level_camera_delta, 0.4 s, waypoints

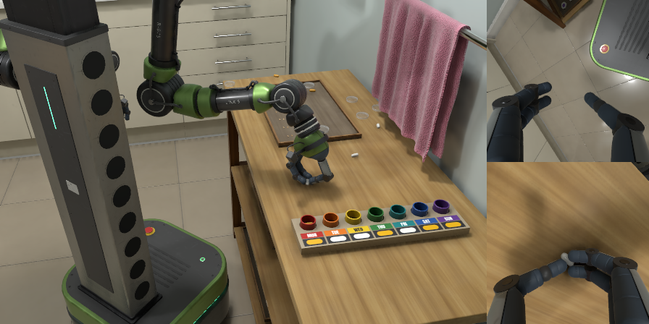R 148 718 974, 0 100 0, -76 0 65, 1, tips 0 -10 129, 12 9 131, -12 7 130. L -459 795 1457, 15 94 31, -43 34 -84, 49, tips 0 34 146, 12 -33 147, -12 -33 147. Base. Camera 1482, -1 55 83, 100 3 0

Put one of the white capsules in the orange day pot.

R503477489500513500499t500501499i500498499m500501500 L500500500500500500501t500500500i500500500m500500500 B500500500
